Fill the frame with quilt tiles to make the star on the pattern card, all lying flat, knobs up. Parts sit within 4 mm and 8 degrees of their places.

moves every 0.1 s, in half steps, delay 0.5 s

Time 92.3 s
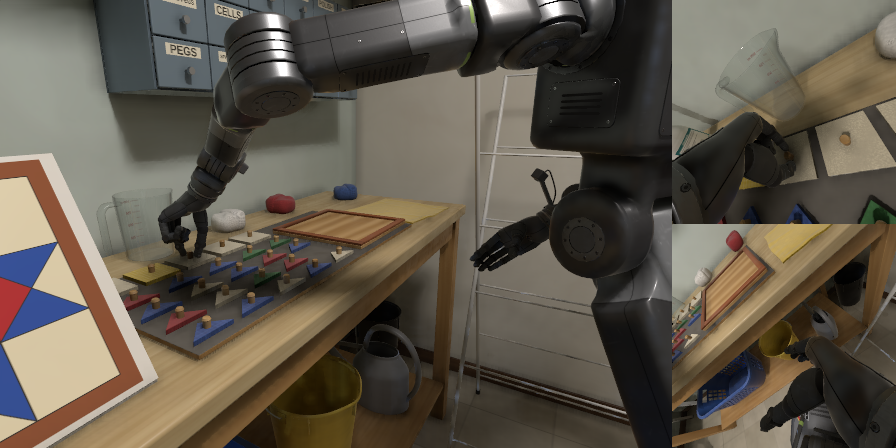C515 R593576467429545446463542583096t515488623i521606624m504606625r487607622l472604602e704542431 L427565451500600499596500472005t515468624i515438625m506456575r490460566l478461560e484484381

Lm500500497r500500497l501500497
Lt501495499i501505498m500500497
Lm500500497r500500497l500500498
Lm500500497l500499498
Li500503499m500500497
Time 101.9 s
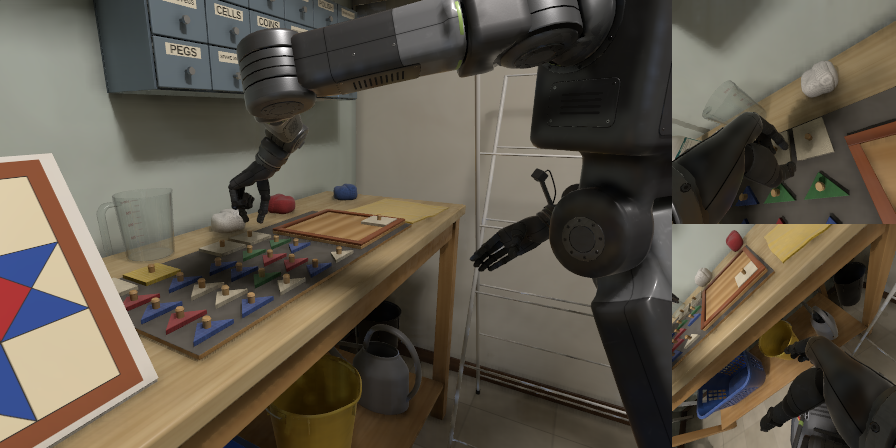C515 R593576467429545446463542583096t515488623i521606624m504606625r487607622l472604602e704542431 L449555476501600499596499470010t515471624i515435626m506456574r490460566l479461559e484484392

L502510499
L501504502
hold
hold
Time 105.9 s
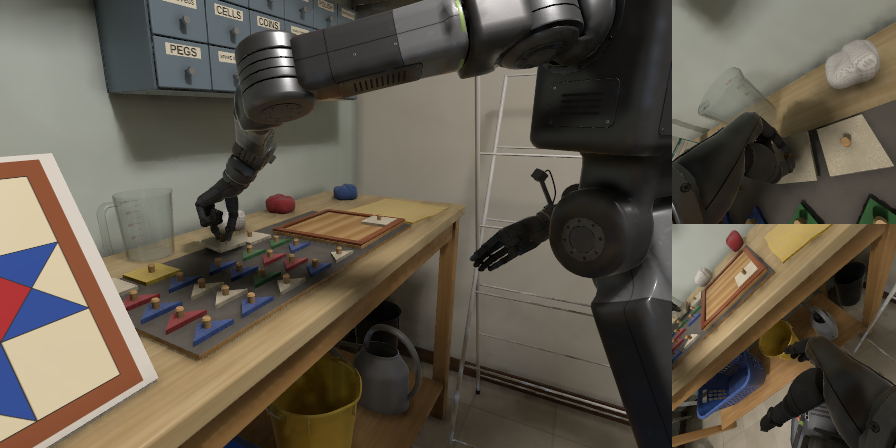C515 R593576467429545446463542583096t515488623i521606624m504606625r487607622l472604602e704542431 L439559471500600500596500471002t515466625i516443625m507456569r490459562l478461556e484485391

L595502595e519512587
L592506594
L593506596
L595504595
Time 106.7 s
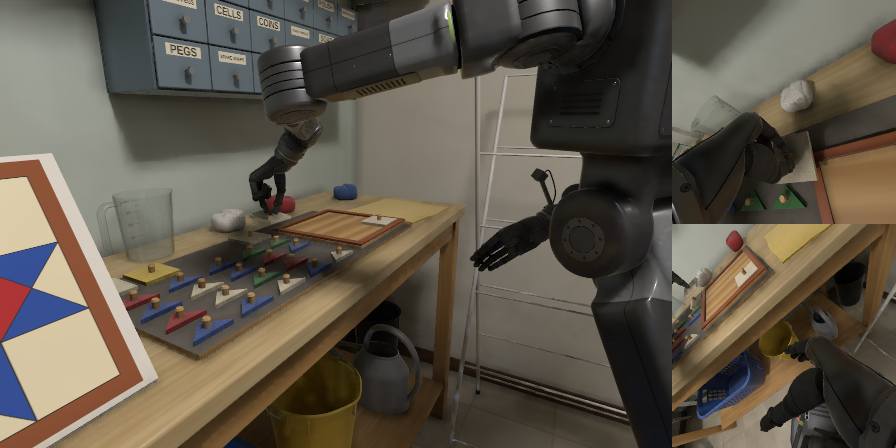C515 R593576468429545446463542583096t515488623i521606624m504606625r487607622l472604602e704542431 L467554500500600499596499471002t515466625i516443625m507456569r490459561l479460555e490488416

L585500586500502500500
L569506571
L547520547
L526530525
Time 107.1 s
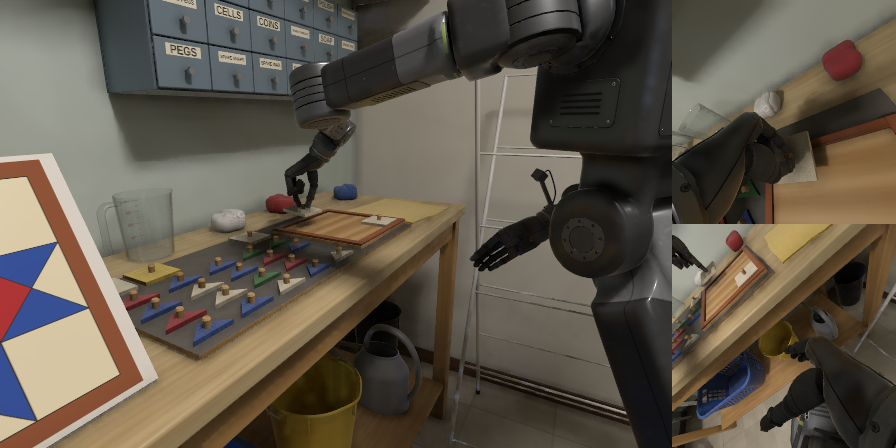C515 R593576468429545446463542583096t515488623i521606624m504606625r487607622l472604602e704543431 L486554520500600499596499471002t515466625i516443625m507456569r490459561l479460555e501490435

L507530508
L501522502
L499514498
hold
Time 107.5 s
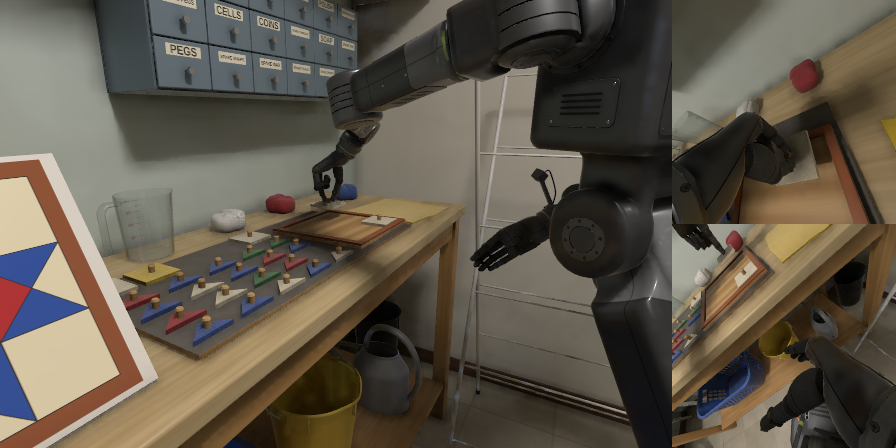C515 R593576468429544446463542583096t515488623i521606624m504606625r487607622l472604602e704543431 L501555535501600499596499470002t516466624i516442626m507456569r490459561l479460555e516492450

hold
hold
hold
hold
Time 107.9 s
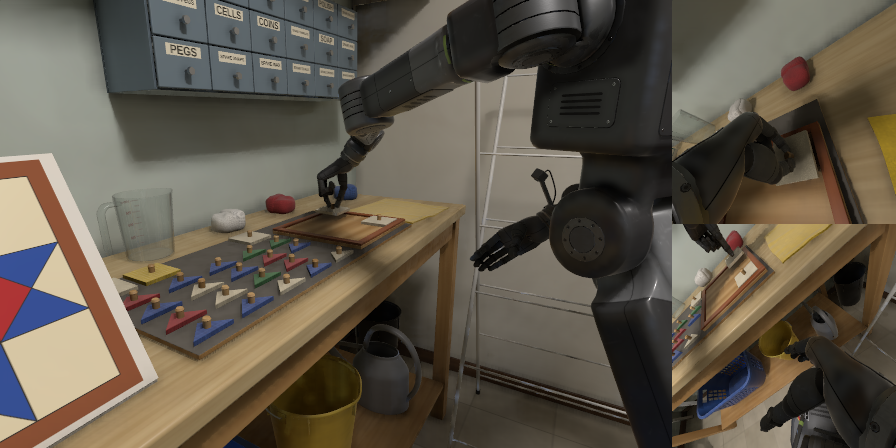C515 R593576468429544446463542583096t515488623i521606624m504606625r487607622l472604602e704543431 L502560536500600499596499470001t516466624i516442626m507456569r490459561l479460555e519494451

L497500499
hold
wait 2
L501502497500502500500
L500504496500504500500
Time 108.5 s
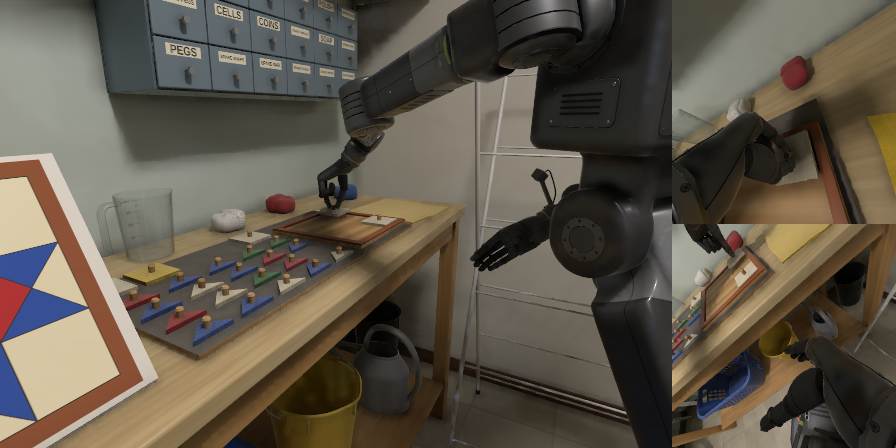C515 R593576468429544446463542583096t515488623i521606624m504606625r487607622l472604602e704543431 L501560536500600499596499470002t516466624i516442626m507456569r490459561l479460555e519494451

L500510496
L499512498
L500512500
L499510503
L500506504
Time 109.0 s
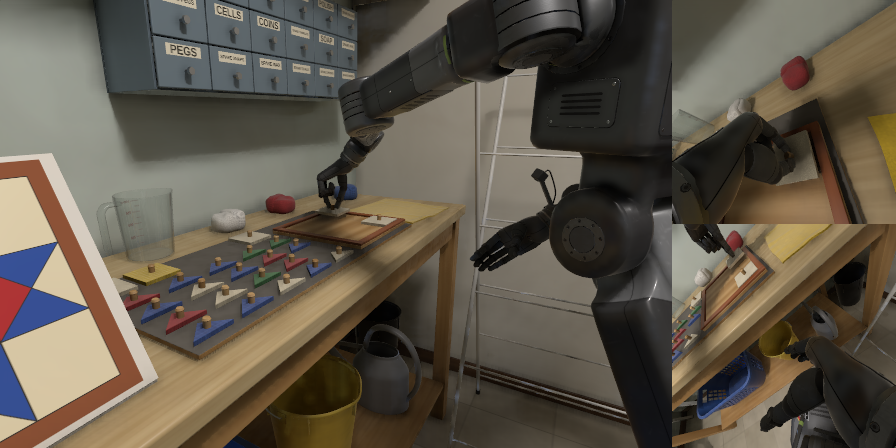C515 R593576468429544446463542583096t515488623i521606624m504606625r487607622l472604602e704543431 L501560536500600499595499470002t516466624i516442626m507456569r490459561l479460555e518494450

L500504506
L500502506
L500502504t500496499i500504499
L498502501t500499500i500501500
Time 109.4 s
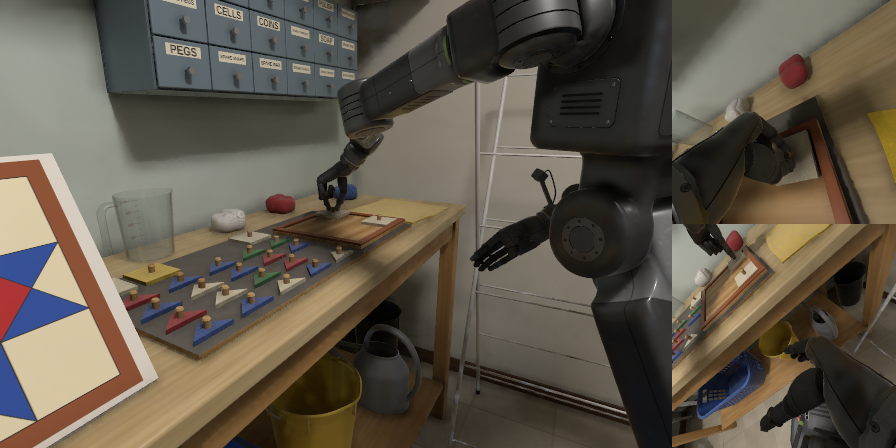C515 R593576468429544446463542583096t515488623i521606624m504606625r487607622l472604602e704543431 L501562535500600499595499469001t516466624i516442626m507456569r490459561l479460555e519495450

Lt500501500i500499500
Lt500501500i500499500
L500502500t500502500i500498500
Lt500502500i500497500
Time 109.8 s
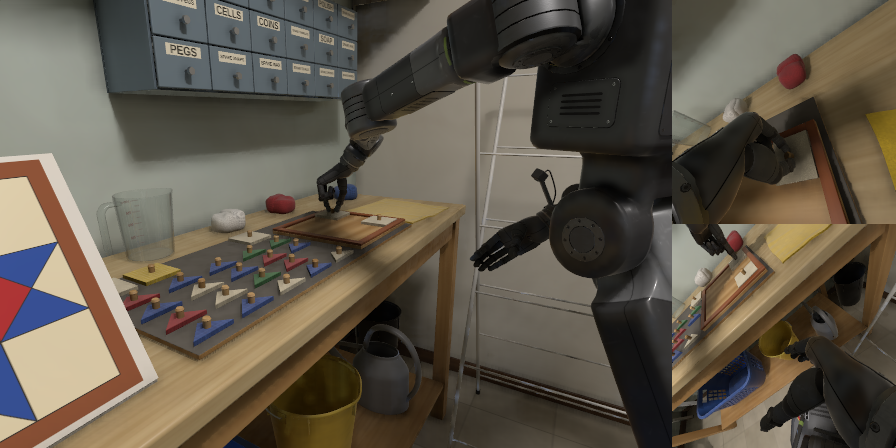C515 R593576468429544446463542583096t515488623i521606624m504606625r487607622l472604602e704543431 L501563537500600499595499469002t516466624i516442626m507456569r490459561l479460555e520495452

Lt500504500i499494500m500500501r500500501l500500501
Lt500503500m500500502r500500502l500500502
Li499497500m500501503r500501503
Lm500501503r500501503l500500502
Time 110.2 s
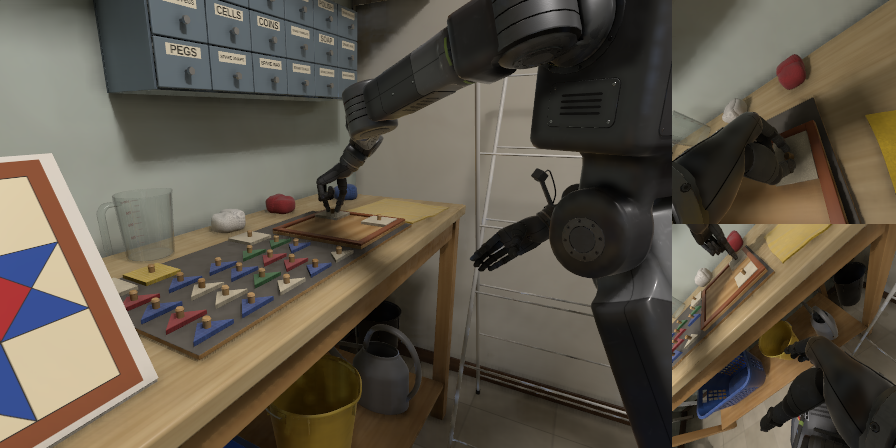C515 R593576468429544446463542583096t515488623i521606624m504606625r487607622l472604602e704543431 L501563537500600499595499469004t516467624i516441626m507456569r490459561l479460555e521495452

Lm500500502r500500502l500500502
Lm500500502r500500502
hold
Ll500501501
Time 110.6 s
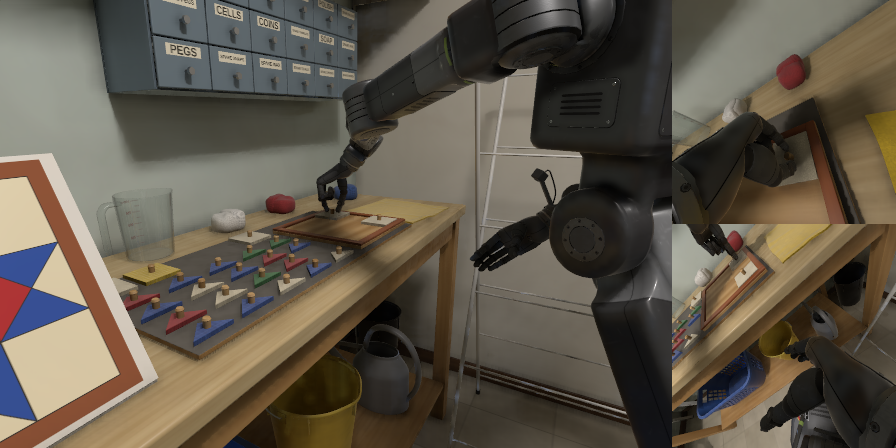C515 R593576468429544446463542583096t515488623i521606624m504606625r487607622l472604602e704543431 L501563537500600499595499469010t516471624i515435626m507456570r490459562l479460556e521495452

L500500500
L500498500
L500496500
hold
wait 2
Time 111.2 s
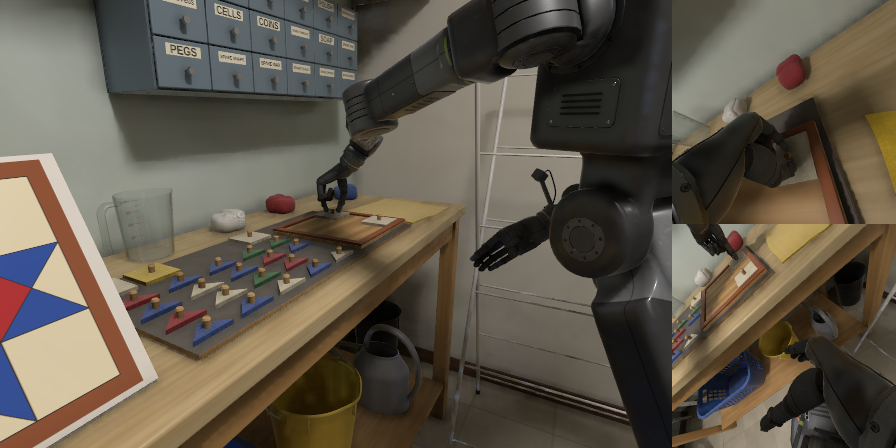C515 R593576468429544446463542583096t515488623i521606624m504606625r487607622l472604602e704543431 L501563537500600499595499469010t516471624i515435626m507457574r490460566l478461559e521495452

L502490499
L499480498
L496466495e481478494
L487460488
L467470467
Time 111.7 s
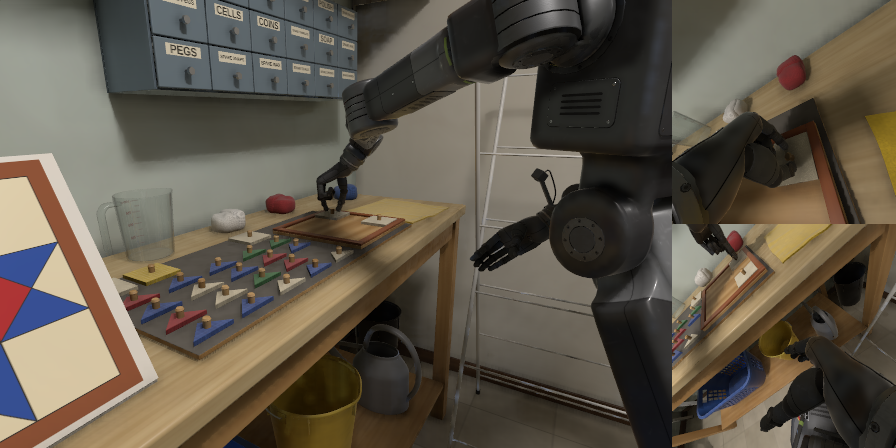C515 R593576468429544446463542583096t515488623i521606624m504606625r487607622l472604602e704543431 L501562537500600499595499469010t516471624i515435626m507457574r490460566l478461559e520495452

L439488444
L415498418500498500500
L401498404e415490408
L394500398e422486403
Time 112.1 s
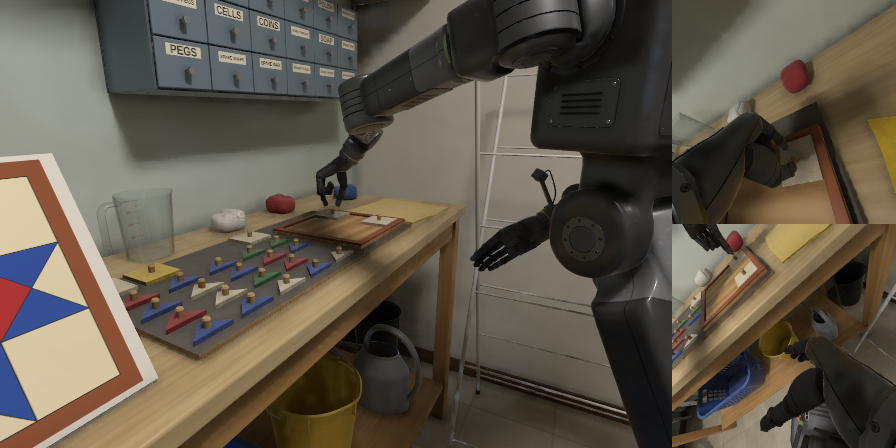C515 R593576468429544446463542583096t515488623i521606624m504606625r487607622l472604602e704542431 L500556536500600499595500469010t516471624i515435626m507457574r490460566l478461559e517491450

L393502401499498498500e435486405
L394502403e447488409
L395502405e456488410
L406502413e467490423
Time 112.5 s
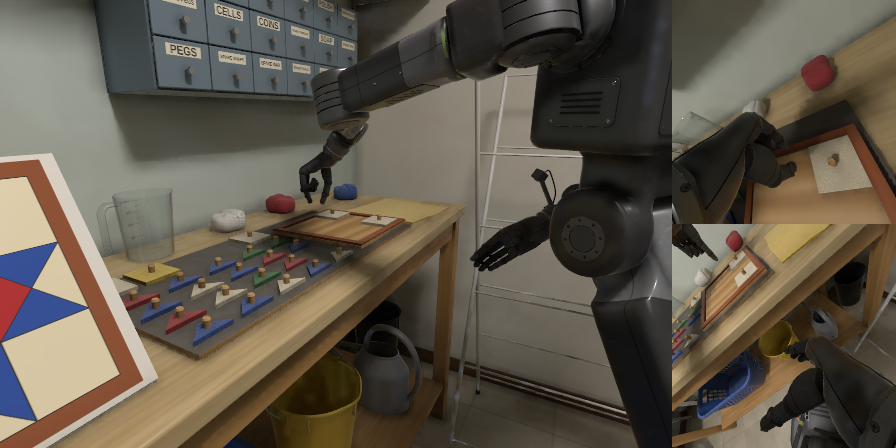C515 R593576468429544446463542583096t515488623i521606624m504606625r487607622l472604602e704542431 L484554521500600500595500470010t516471624i515435626m507457574r490460566l478461559e502490436

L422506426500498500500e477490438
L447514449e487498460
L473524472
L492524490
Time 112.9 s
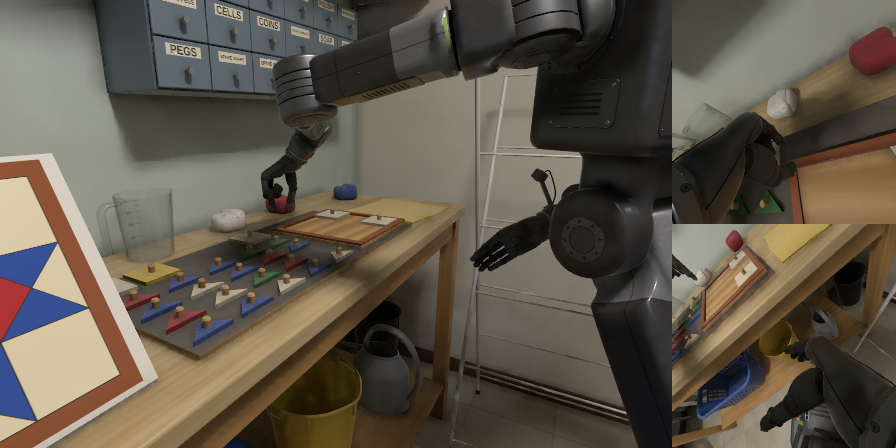C515 R593576468429544446463542583096t515488623i521606624m504606625r487607622l472604602e704542431 L462554501501600499596499470010t516471624i515435626m507457574r490460566l478461559e490487416

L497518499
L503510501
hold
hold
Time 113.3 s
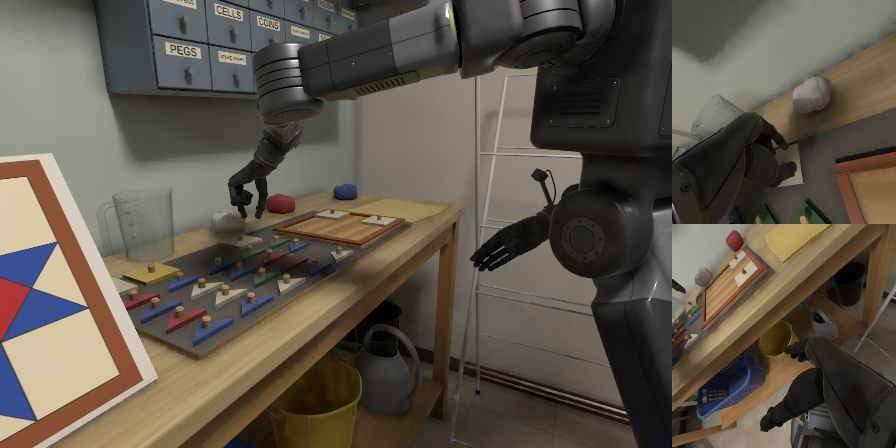C515 R593576467429545446463542583096t515488623i521606624m504606625r487607622l472604602e704543431 L451557490501600499596499471010t516471624i515435626m507457574r490460566l478461559e487487407

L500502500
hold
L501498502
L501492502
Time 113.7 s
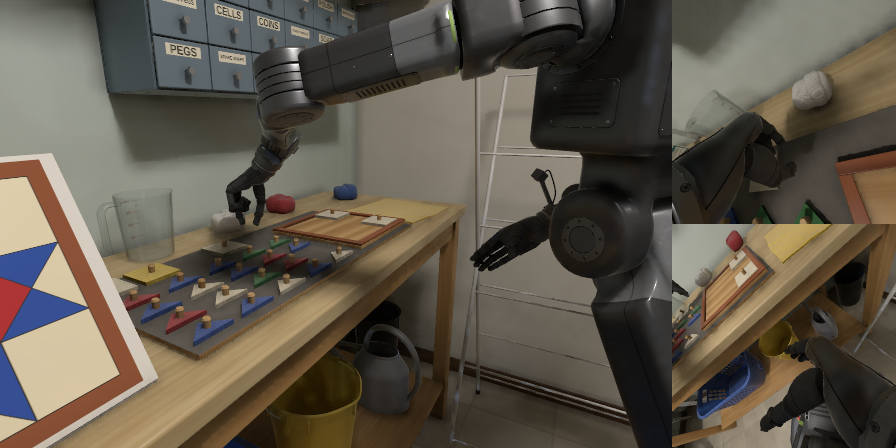C515 R593576468429545446463542583096t515488623i521606624m504606625r487607622l472604602e704543431 L450559489501600499596499471010t516471624i515435626m507457574r490460566l478461559e487488407

L499486498500502500500
L495480491500504500500
L484480474500510500500
L471488449500522500500
L459500430500530500500
L454504421500532500500
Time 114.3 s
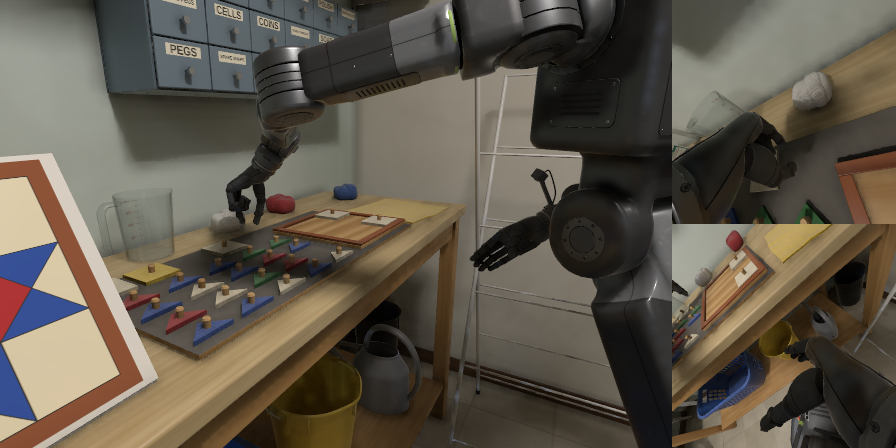C515 R593576468429545446463542583096t515488623i521606624m504606625r487607622l472604602e704543431 L450557489501600499596499471010t516471624i515435626m507457574r490460566l478461559e487487407

L462508433500528500500
L477516455500518500500
L492524479500510500500
L497522492
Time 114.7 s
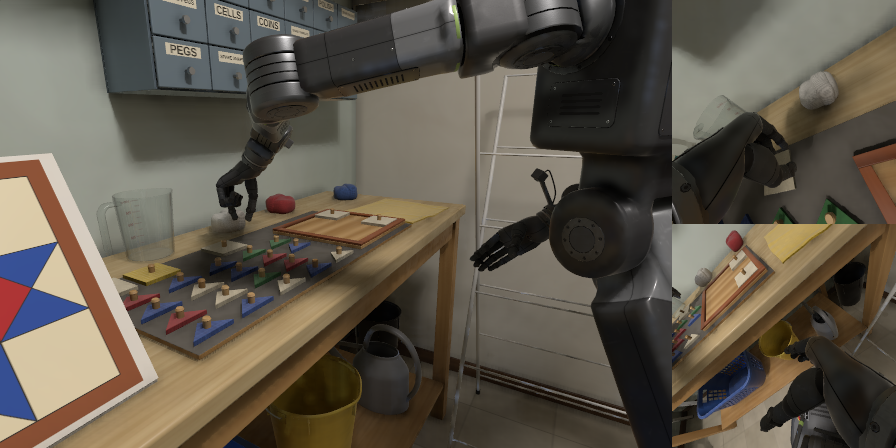C515 R593576468429544446463542583096t515488623i521606624m504606625r487607622l472604602e704543431 L445555480500600499591499458010t516471624i515435626m507457574r490460566l478461559e485485396

L499514498
hold
L503502501
hold
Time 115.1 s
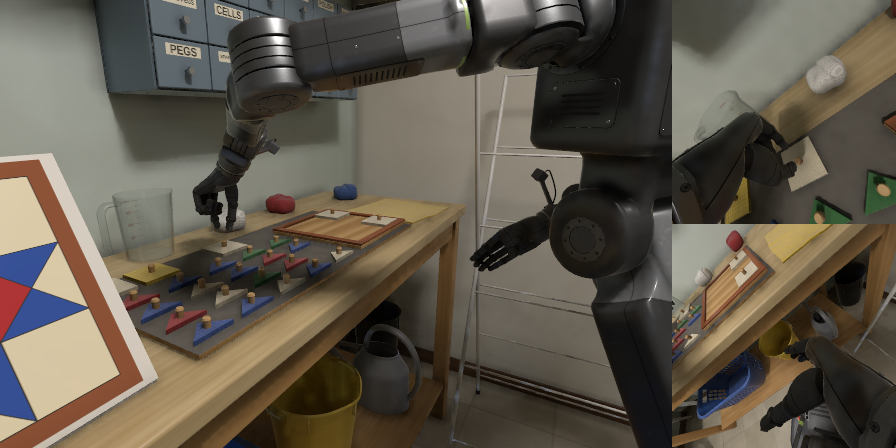C515 R593576467429545446463542583096t515488623i521606624m504606625r487607622l472604602e704543431 L439558470500600499584499446010t516471624i515435626m507457574r490460566l478461559e484483386

hold
hold
hold
L501500502
L501500504
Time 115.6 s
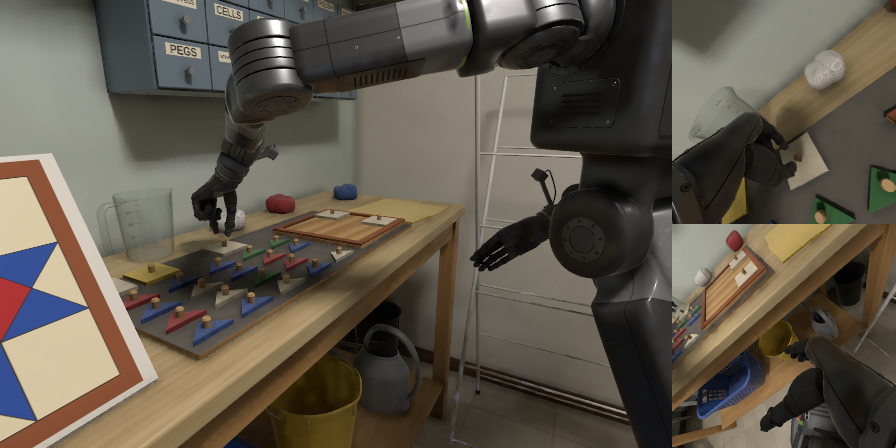C515 R593576467429545446463542583096t515488623i521606624m504606625r487607622l472604602e704543431 L439559469500600499584499445010t516471624i515435626m507457574r490460566l478461559e484484386

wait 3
L502512499
L502522499
L502528499
L502526499
L500520500
L501510502
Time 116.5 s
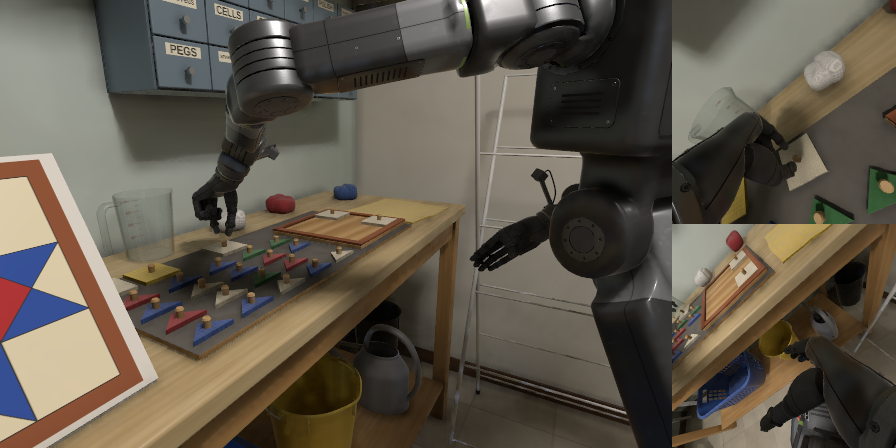C515 R593576467429545446463542583096t515488623i521606624m504606625r487607622l472604602e704543431 L439559470500600499584499445010t516471624i515435626m507457574r490460566l478461559e484484387

hold
L503502501
Lt499497500i500505500
Lt499495500i500507500
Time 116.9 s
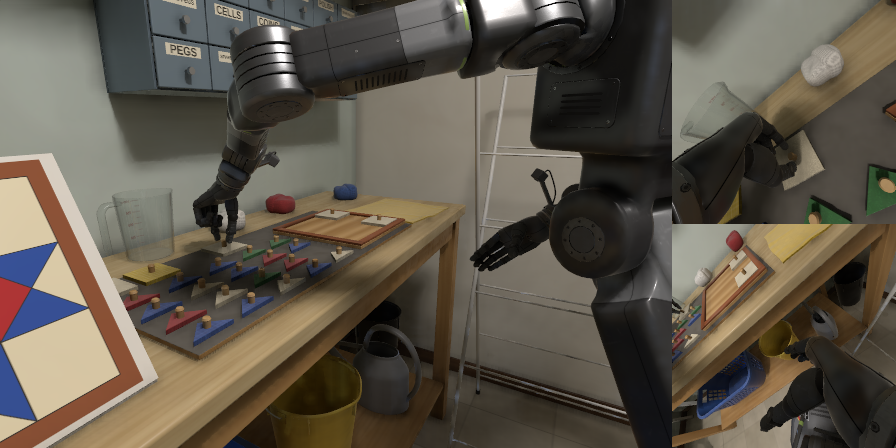C515 R593576468429545446463542583096t515488623i521606624m504606625r487607622l472604602e704543431 L439564470500600499584499445010t516471624i515435626m507457574r490460566l478461559e484486388

Lt500495500i501508500
Lt500495500i501508500
Lt500495500
Lt500496499i501506498l501500500
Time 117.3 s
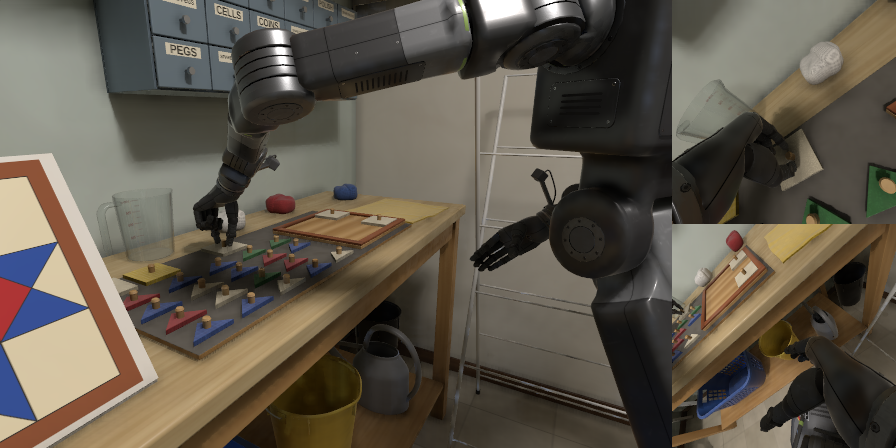C515 R593576467429545446463542583096t515488623i521606624m504606625r487607622l472604602e704543431 L439565470500600499584499445009t515471624i515436626m507457574r490460566l478461559e484486388

Li501506497m500500498r500499498l501500498
Lm500500497r500500497
Lm500500497r500500497l500500497
Lt501495498i501504499m500500497r500500497
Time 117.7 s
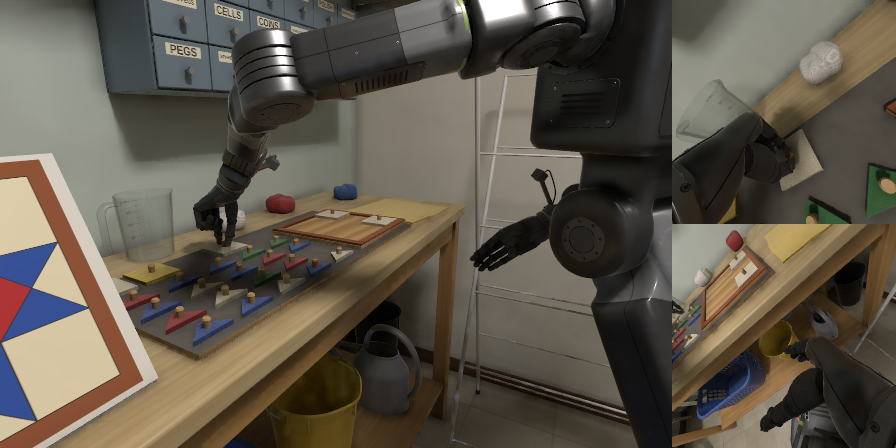C515 R593576467429545446463542583096t515488623i521606624m504606625r487607622l472604602e704543431 L439565470500600499584499445002t515466625i516442627m507457574r490460566l478461559e484486388

hold
hold
L503486501t501496499m500499499r500499499l500499499e497488499
L503470503
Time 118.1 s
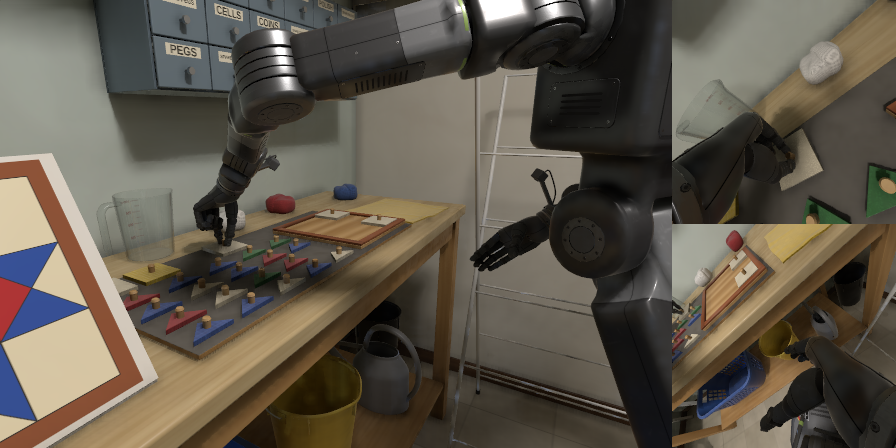C515 R593576468429545446463542583096t515488623i521606624m504606625r487607622l472604602e704543431 L439565470500600499584499445002t515467625i516444626m507457571r490460563l479461557e484486388

L507448506
L517440511
L539454530
L566480552
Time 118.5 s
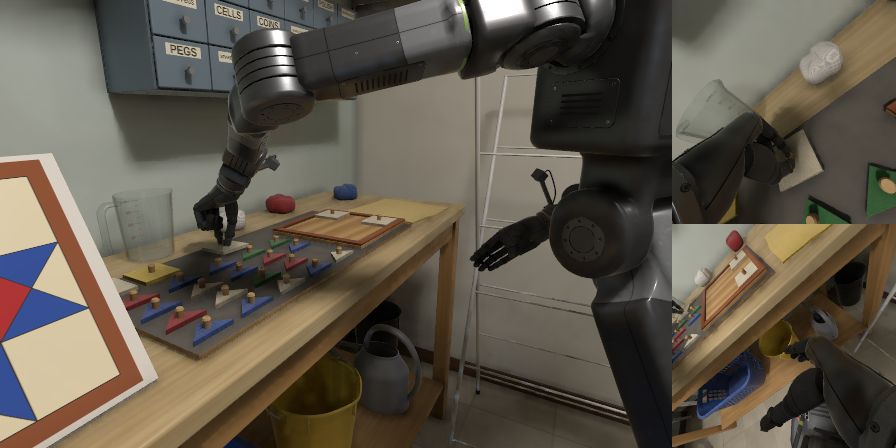C515 R593576467429545446463542583096t515488623i521606624m504606625r487607622l472604602e704542431 L439565470500600499584499445001t515466624i516444626m507457569r490460561l479461556e484486388

L593496574
L609496588500498500500e506510568
L614500595
L609502592
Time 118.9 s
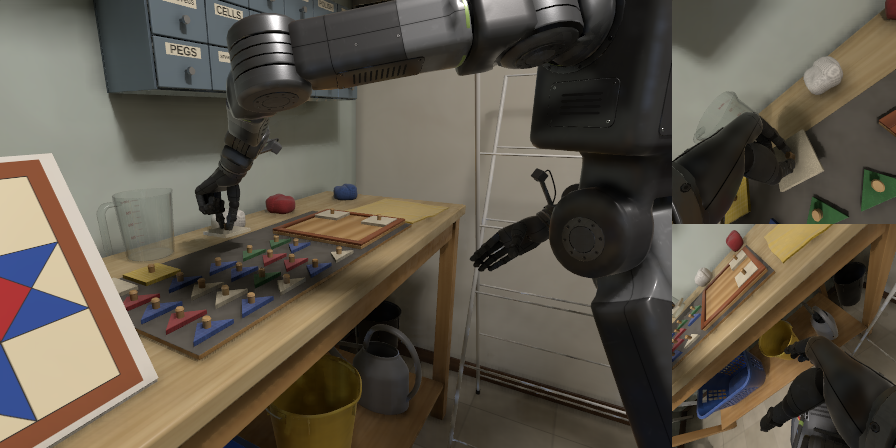C515 R593576467429545446463542583096t515488623i521606624m504606625r487607622l472604602e704542431 L443554472500600499584500445002t515466624i516444626m507456568r490459561l478460555e484482386

L599504585
L584506571
L560518548500498500500
L532530524
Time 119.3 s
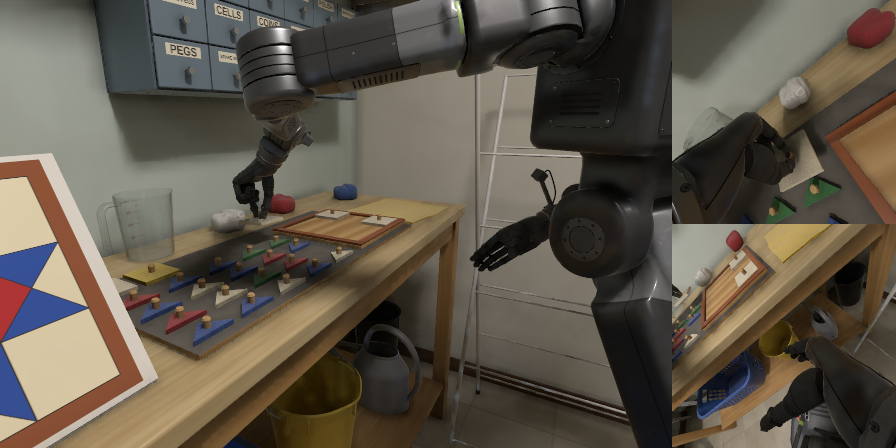C515 R593576468429545446463542583096t515488623i521606624m504606625r487607622l472604602e704543431 L463553489500600499584500446002t515466624i516444626m507456568r490459561l478460555e485485399

L512530508
L503524501e503500508
L500514500e501498502
hold
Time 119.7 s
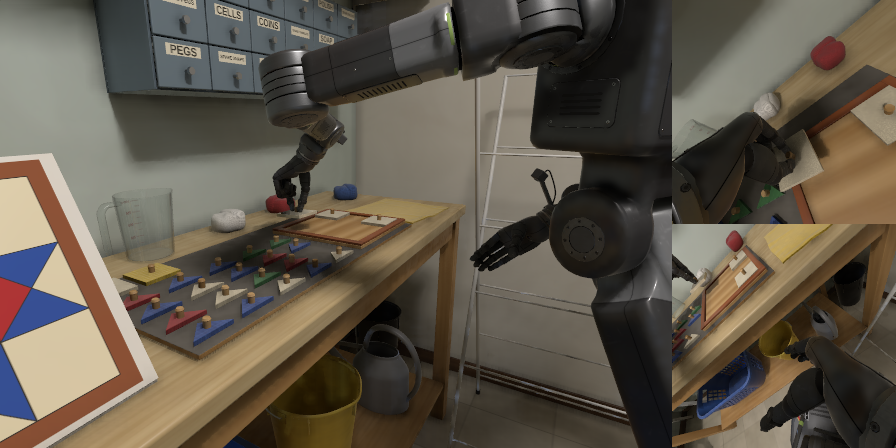C515 R593576468429545446463542583096t515488623i521606624m504606625r487607622l472604602e704543431 L480555504500600499584500446002t515466624i516444626m507456568r490459561l478460555e490489414

hold
hold
L499504498
L499506496500498500500
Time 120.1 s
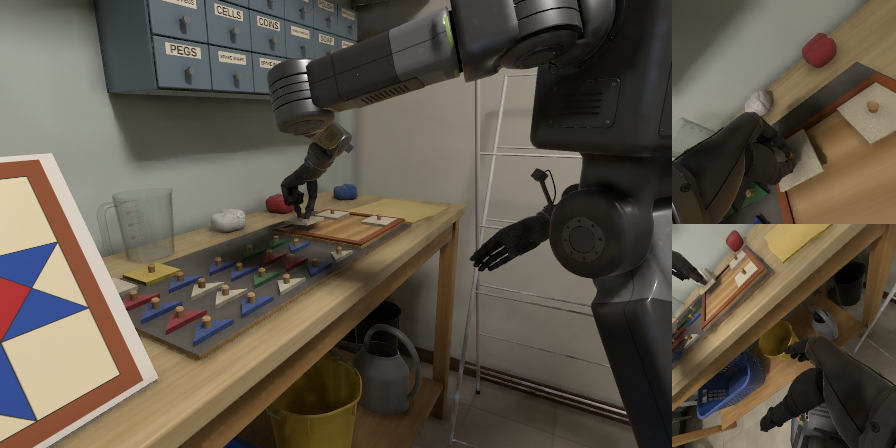C515 R593576468429545446463542583096t515488623i521606624m504606625r487607622l472604602e704542431 L482559505500600499585500447002t515466624i516444626m507456568r490459561l478460555e491490416

L500510496
L501512497
L502512499
L500510500
L497506499
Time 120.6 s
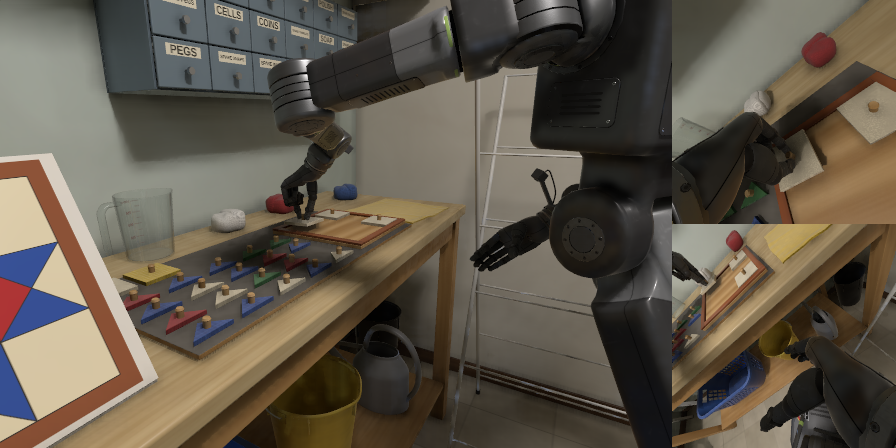C515 R593576468429545446463542583096t515488623i521606624m504606625r487607622l472604602e704542431 L482560505500600499585500447002t515466624i516444626m507456568r490459561l478460555e491491416

L495504498
L495504498
L497504497t501497499i500503499
Lt500499500i500501500
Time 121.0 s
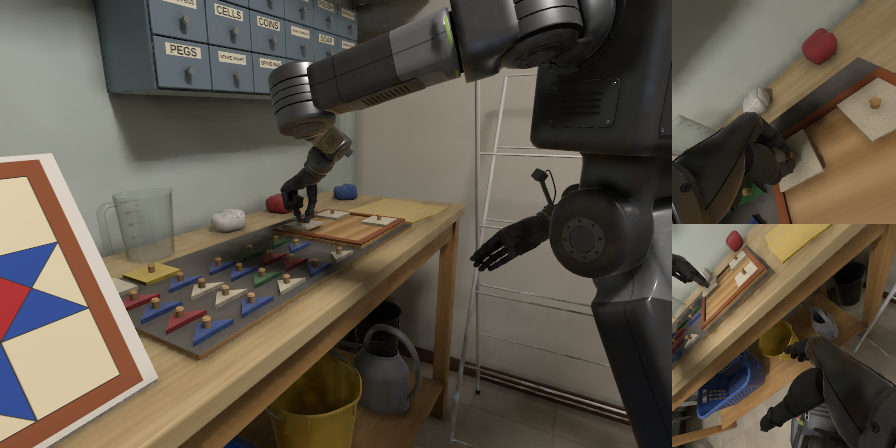C515 R593576468429545446463542583096t515488623i521606624m504606625r487607622l472604602e704542431 L482562504500600499585500448002t515466624i516444626m507456568r490459561l478460555e491492416

L500502500t500501500i500499500
Lt500501500i500499500
Lt500502500i500498500
Lt500503500i500497500
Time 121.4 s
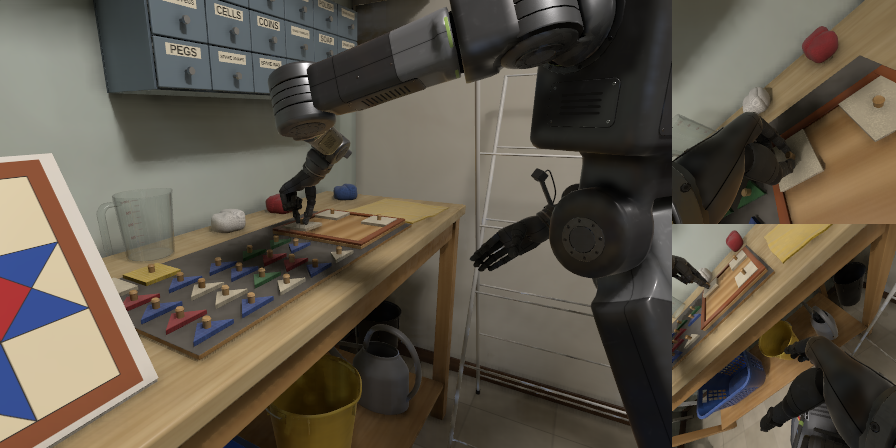C515 R593576468429545446463542583096t515488623i521606624m504606625r487607622l472604602e704542431 L481563504500600499585500448002t515467624i516444626m507456568r490459561l478460555e491492415

Lt500505500i499493500m500500501r500500501l500500501
Lm500500502r500500502l500500502
Lt500501500r500501503
Lt500499500m500500502r500501503l500500502
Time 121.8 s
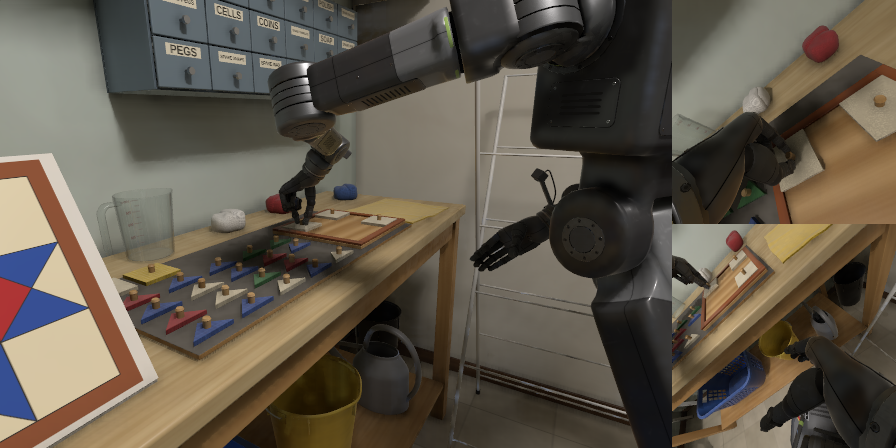C515 R593576468429545446463542583096t515488623i521606624m504606625r487607622l472604602e704542431 L481563504500600499585500448004t515468624i516442626m507456568r490459561l478460555e491492415

Lm499500502
Li500500499m499500502r500500502l500500501
Lm500500502l501501502
L500500500
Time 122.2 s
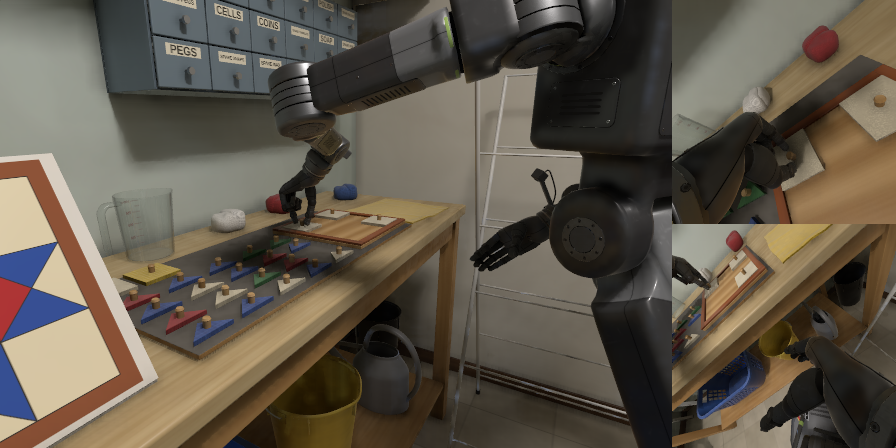C515 R593576468429545446463542583096t515488623i521606624m504606625r487607622l472604602e704542431 L481563504500600499585500448012t515473624i515436626m507456570r490459563l478460557e491492415

L500498500m500500501
Lm500501501
L502496499
hold
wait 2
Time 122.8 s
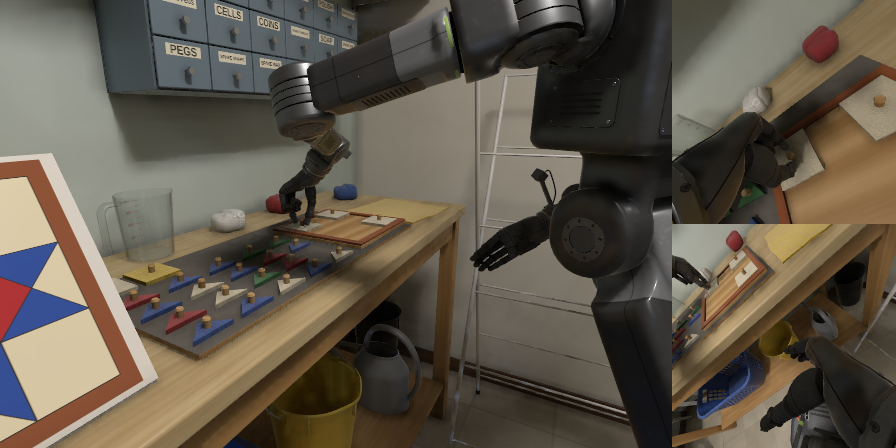C515 R593576468429545446463542583096t515488623i521606624m504606625r487607622l472604602e704542431 L481563504500600499585500448011t515471624i516436625m506456573r490460566l479461559e491492415

L501492502
L500482500
L497466497
L491460488
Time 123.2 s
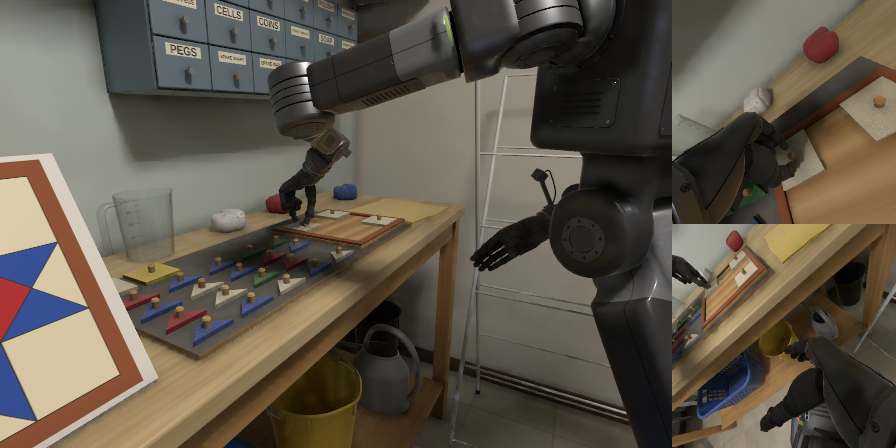C515 R593576468429545446463542583096t515488623i521606624m504606625r487607622l472604602e704542431 L481562504500600499585500448010t515471624i516436625m506457574r490460566l479461560e491492415

L470470466500498500500
L451488443500494500500
L430498419500492500500e476478424
L420500404500492500500e477474415
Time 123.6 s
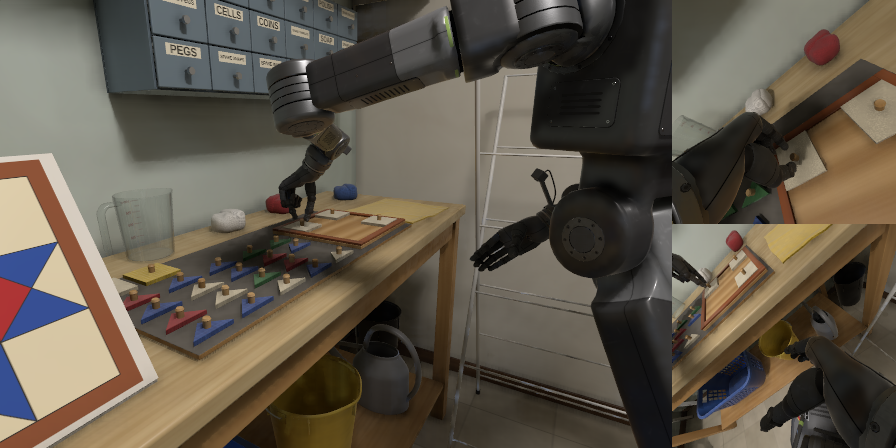C515 R593576468429545446463542583096t515488623i521606624m504606625r487607622l472604602e704542431 L481558504500600499585500448010t515471624i516436625m506457574r490460566l479461560e490490414

L414502395500492500500
L416504392499492498500
L414504395499492498500
L414500400500492500500
